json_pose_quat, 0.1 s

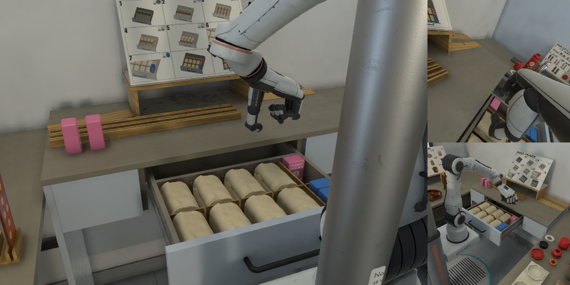R 549 -97 194, 14 -5 -99, 17 -98 8, 32, tips 22 29 160, 22 104 162, 9 61 106, -14 57 94, -30 55 85. Base. Camera -231 335 583, 85 -30 -44, -34 -94 -1
{"arm": {"position": [0.549, -0.097, 0.194], "rotation": [0.032, 0.993, 0.090, 0.067], "gripper": 0.032, "thumb": [0.022, 0.029, 0.160], "index": [0.022, 0.104, 0.162], "middle": [0.009, 0.061, 0.106], "ring": [-0.014, 0.057, 0.094], "little": [-0.030, 0.055, 0.085]}, "base": [0.000, 0.000, 0.000]}

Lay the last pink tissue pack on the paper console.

{"arm": {"position": [0.541, -0.135, 0.173], "rotation": [0.036, 0.996, 0.042, 0.071]}}
